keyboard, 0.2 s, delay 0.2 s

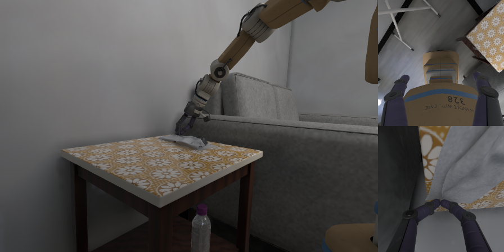R -35 127 868, -48 85 22, -60 -13 -79, 0, tips 0 -9 146, 0 6 147. L 92 -268 116, 0 100 0, -9 0 100, 126, tips 0 75 146, 0 -74 147. Camera 650, 0 11 99, 100 -3 0

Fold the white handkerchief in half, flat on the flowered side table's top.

-
